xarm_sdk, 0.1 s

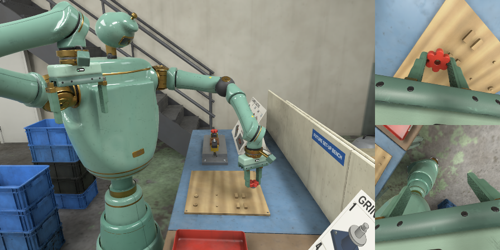R 329 -292 450, 0 0 -100, 0 -100 0, 110. L 532 257 69, 1 1 -100, -49 -87 -1, 40. Base. Camera 925 -584 588, -63 73 -28, 76 64 -4
right.set_servo_cartesian([328.7, -292.2, 450.1, -180.0, -0.1, 0.0])
right.set_gripper_position(850)
left.set_servo_cartesian([531.9, 257.1, 69.3, -179.4, -0.3, -29.6])
left.set_gripper_position(309)
base.move(0.0, 0.0, 0.0)

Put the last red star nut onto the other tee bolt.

right.set_servo_cartesian([328.4, -291.6, 450.5, -180.0, -0.2, 0.0])
left.set_servo_cartesian([496.5, 285.4, 76.3, -179.9, 0.2, -12.1])
left.set_gripper_position(233)
base.move(0.2, 0.0, 0.0)
